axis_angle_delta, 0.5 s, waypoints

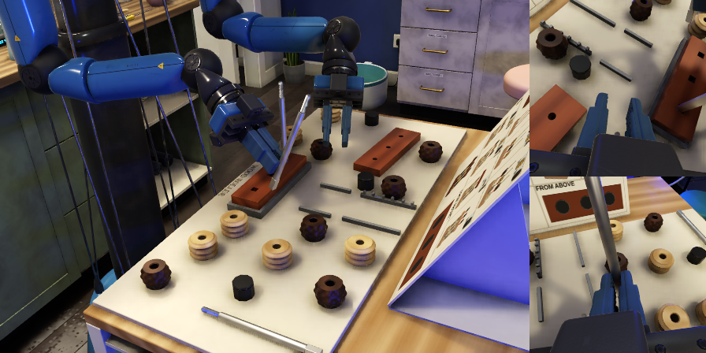R 554 -62 112, 86 -8 -51, 2 -98 20, 9. L 528 125 72, 43 -62 -66, -79 -61 5, 24. Base. Camera 1149 -620 559, -64 58 -50, 70 71 -7

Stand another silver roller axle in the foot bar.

right position: -6.9 3.7 -1.0; rotation: 0.49 -0.66 0.57 20.1; gripper: 0.0
left position: 0.0 0.0 0.0
